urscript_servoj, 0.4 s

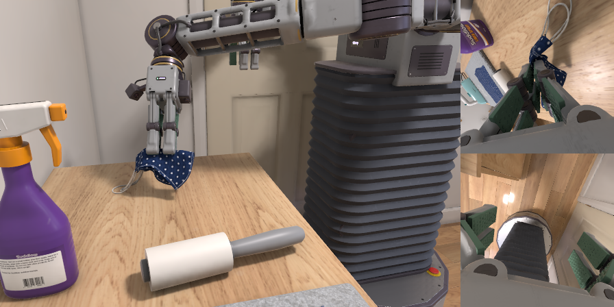R joints 94 23 -84 98 95 -97 76, 507 15 990, 0 0 -100, 0 -100 0, 112. L joints 88 30 -98 59 56 -94 17, 759 379 892, 14 61 -78, -19 -76 -62, 4. Torso joints 271. Camera 772 983 1098, -21 -91 -35, -97 23 0
servoj([1.6476, 0.3964, -1.4707, 1.7180, 1.6569, -1.6890, 1.3304]) # right
rq_move(0) # right
servoj([1.5439, 0.5201, -1.7095, 1.0361, 0.9830, -1.6358, 0.2966]) # left
rq_move(246) # left
set_torso([0.271])

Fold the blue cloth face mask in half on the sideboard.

servoj([1.6477, 0.3969, -1.4704, 1.7188, 1.6570, -1.6889, 1.3309]) # right
servoj([1.5333, 0.4584, -1.8061, 1.0086, 0.8310, -1.6689, 0.3596]) # left
rq_move(255) # left
